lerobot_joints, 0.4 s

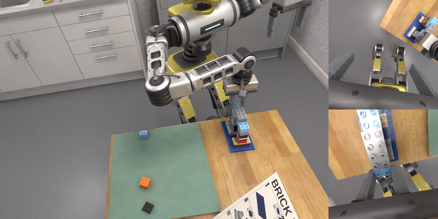R joints 88 31 -83 112 -90 96 106, 382 -79 141, 0 0 -100, -42 -91 0, 30. L joints 131 30 -91 93 -53 106 -117, 370 105 385, 0 0 -100, -9 -100 0, 110. Torso joints 322. Base. Camera 851 -563 823, -65 25 -72, 48 87 -13
{"right_j1.pos": 87.8, "right_j2.pos": 30.9, "right_j3.pos": -82.8, "right_j4.pos": 111.6, "right_j5.pos": -89.7, "right_j6.pos": 96.4, "right_j7.pos": 105.5, "right_grip.pos": 28, "left_j1.pos": 130.8, "left_j2.pos": 29.9, "left_j3.pos": -91.1, "left_j4.pos": 92.8, "left_j5.pos": -52.7, "left_j6.pos": 106.3, "left_j7.pos": -117.2, "left_grip.pos": 100, "t1.pos": 322.2, "forward.pos": 0.0, "left.pos": 0.0, "turn_left.pos": 0.0}

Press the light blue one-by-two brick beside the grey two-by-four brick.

{"right_j1.pos": 88.0, "right_j2.pos": 31.0, "right_j3.pos": -82.5, "right_j4.pos": 111.6, "right_j5.pos": -89.3, "right_j6.pos": 96.5, "right_j7.pos": 105.5, "right_grip.pos": 0, "left_j1.pos": 130.8, "left_j2.pos": 29.9, "left_j3.pos": -91.0, "left_j4.pos": 92.8, "left_j5.pos": -52.7, "left_j6.pos": 106.3, "left_j7.pos": -117.2, "left_grip.pos": 100, "t1.pos": 322.4, "forward.pos": 0.1, "left.pos": 0.0, "turn_left.pos": 0.0}
